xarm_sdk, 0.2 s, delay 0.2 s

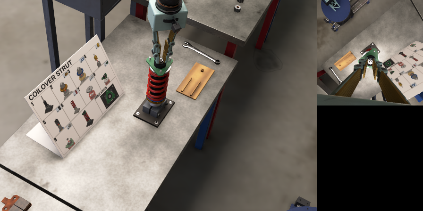R 919 22 326, 0 0 -100, 71 70 0, 19. Camera 431 1146 1520, 25 -59 -77, -87 -48 9
arm.set_servo_cartesian([919.3, 21.5, 325.8, 179.8, 0.1, 134.5])
arm.set_gripper_position(94)

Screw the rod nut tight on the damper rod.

arm.set_servo_cartesian([919.5, 21.5, 325.4, 179.8, 0.1, 134.3])
arm.set_gripper_position(0)
